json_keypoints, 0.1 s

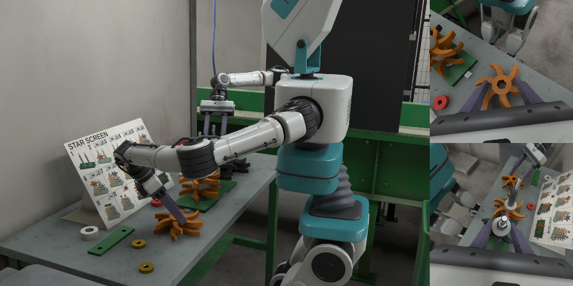R 416 -87 193, -12 56 -82, 98 20 0, 50. L 396 266 56, -43 -37 -82, -65 76 0, 76. Base. Camera -137 1348 630, 34 -90 -27, -93 -36 1
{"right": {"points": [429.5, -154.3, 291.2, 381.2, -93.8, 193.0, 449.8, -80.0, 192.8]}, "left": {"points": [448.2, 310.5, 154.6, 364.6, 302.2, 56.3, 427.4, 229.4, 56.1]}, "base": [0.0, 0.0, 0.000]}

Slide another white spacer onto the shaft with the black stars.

{"right": {"points": [429.1, -154.5, 254.1, 385.9, -92.9, 155.9, 445.1, -81.0, 155.9]}, "left": {"points": [448.1, 310.6, 154.7, 364.5, 302.3, 56.4, 427.3, 229.4, 56.2]}}
